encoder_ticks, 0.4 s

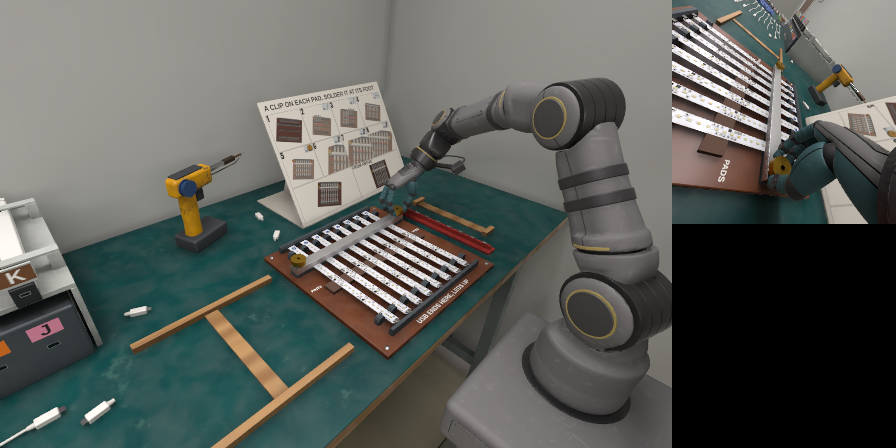R joints 20 28 -8 88 44 70 -106, 498 -94 35, 0 0 -100, 48 88 0, 19, tips 9 23 104, 19 52 104, 3 57 105. Torso joints 378. Base. Camera 58 531 450, 62 -59 -52, -68 -73 2
2272,2361,1956,3052,2548,2845,846,19,9,23,104,19,52,104,3,57,105,378,0,0,2048

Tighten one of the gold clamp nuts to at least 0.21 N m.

2256,2319,1943,3114,2570,2756,921,4,18,56,88,16,34,96,3,43,99,378,0,0,2048
